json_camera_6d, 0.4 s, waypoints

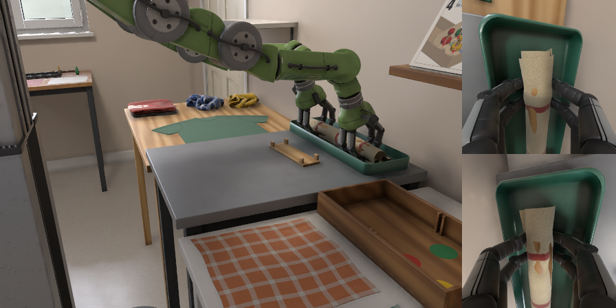R 369 -10 1079, 39 80 45, -86 50 -15, 30, tips 18 -21 146, 18 25 147, -18 27 147, -18 -23 146. L 291 -88 1281, 39 80 45, 85 -50 15, 35, tips 19 23 147, 18 -28 147, -18 -29 147, -18 23 146. Base. Camera 414, -2 -93 -36
{"right": {"position": [0.369, -0.010, 1.079], "rotation": [0.342, 0.331, -0.879, -0.855, 0.497, -0.146], "gripper": 0.030, "thumb": [0.018, -0.021, 0.146], "index": [0.018, 0.025, 0.147], "middle": [-0.018, 0.027, 0.147], "ring": [-0.018, -0.023, 0.146]}, "left": {"position": [0.291, -0.088, 1.281], "rotation": [-0.346, -0.329, 0.879, 0.853, -0.501, 0.148], "gripper": 0.035, "thumb": [0.019, 0.023, 0.147], "index": [0.018, -0.028, 0.147], "middle": [-0.018, -0.029, 0.147], "ring": [-0.018, 0.023, 0.146]}, "base": [0.000, 0.000, 0.000]}

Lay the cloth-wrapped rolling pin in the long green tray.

{"right": {"position": [0.368, -0.014, 1.078], "rotation": [0.338, 0.327, -0.882, -0.857, 0.494, -0.145], "gripper": 0.055, "thumb": [0.018, -0.036, 0.146], "index": [0.018, 0.036, 0.146], "middle": [-0.018, 0.036, 0.146], "ring": [-0.018, -0.036, 0.146]}, "left": {"position": [0.291, -0.091, 1.279], "rotation": [-0.345, -0.329, 0.879, 0.853, -0.501, 0.147], "gripper": 0.054, "thumb": [0.019, 0.036, 0.147], "index": [0.018, -0.036, 0.146], "middle": [-0.018, -0.035, 0.146], "ring": [-0.018, 0.036, 0.146]}, "base": [0.000, 0.000, 0.000]}
